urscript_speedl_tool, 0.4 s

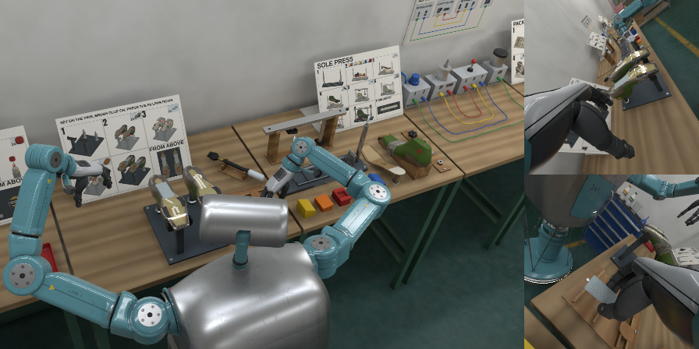R 169 1354 1236, 1 100 -1, -82 0 -57, 32, tips 15 24 124, 21 71 125, 4 71 125. L -365 1140 1032, 0 100 0, -62 0 -78, 85, tips 15 3 125, 21 -97 125, 4 -97 125. Base. Camera 1433, 7 70 71, 100 -9 0

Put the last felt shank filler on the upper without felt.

speedl(in_tool([-0.029, 0.032, -0.122, -0.02, 0.05, 0.04]), a=5) # right
rq_move(209) # right
set_thumb([0.000, 0.000, 0.000]) # right
set_index([0.000, 0.000, 0.000]) # right
set_middle([0.000, 0.000, 0.000]) # right
speedl(in_tool([0.000, 0.000, 0.000, 0.00, 0.00, 0.00]), a=5) # left
rq_move(29) # left
set_thumb([0.000, 0.000, 0.000]) # left
set_index([0.000, 0.000, 0.000]) # left
set_middle([0.000, 0.000, 0.000]) # left
set_base([0.000, 0.000, 0.000])
